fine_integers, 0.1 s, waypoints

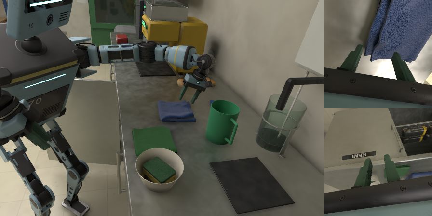R 423 -184 130, 29 37 -89, -78 62 0, 26. L 576 467 46, -23 -24 -94, -68 -65 33, 62. Camera 944 -434 568, -42 74 -52, 85 53 8
42346,-18410,13049,-11702,24250,2947,2636,57622,46701,4640,25982,-11017,-1657,6191

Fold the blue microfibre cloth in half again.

42343,-18415,13053,-11670,24220,2946,2635,57849,46871,6764,25961,-11063,-1681,6191
